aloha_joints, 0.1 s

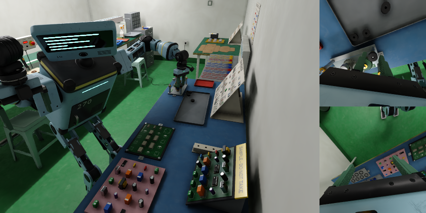R joints 29 123 32 104 130 -105 30, 379 -395 345, 0 0 -100, 0 100 0, 110. L joints 57 107 -33 105 -76 79 -11, 370 575 90, 0 -1 -100, -27 -96 1, 36. Torso joints 329. Base. Camera 1027 -575 682, -51 69 -51, 81 59 -2
[0.993, 1.874, -0.570, 1.828, -1.323, 1.387, -0.188, 0.33, 0.508, 2.155, 0.562, 1.809, 2.276, -1.827, 0.522, 1.00, 0.329, 0.000, 0.000, 0.000]

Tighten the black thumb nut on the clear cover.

[0.952, 1.898, -0.554, 1.830, -1.302, 1.355, 0.249, 0.33, 0.507, 2.155, 0.562, 1.809, 2.276, -1.827, 0.522, 1.00, 0.329, 0.000, 0.000, 0.000]
